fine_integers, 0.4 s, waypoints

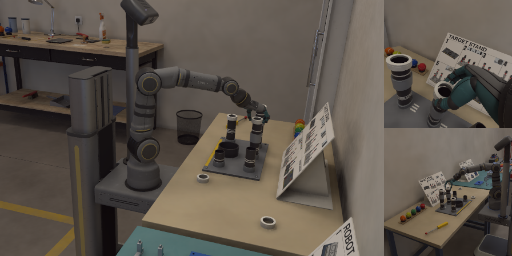R 462 259 186, 6 47 -88, 100 0 7, 42, tips 13 10 105, 18 64 105, 3 65 105. Base. Camera 596 -1254 701, -25 90 -36, 96 28 5
46200,25940,18589,-19479,-19909,-5657,4154,1284,1014,10451,1840,6380,10542,338,6476,10529,0,0,0

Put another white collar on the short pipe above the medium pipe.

46125,25939,17068,-19482,-19909,-5655,2647,1370,2277,10336,1779,5588,10430,362,6080,10434,0,-1,0
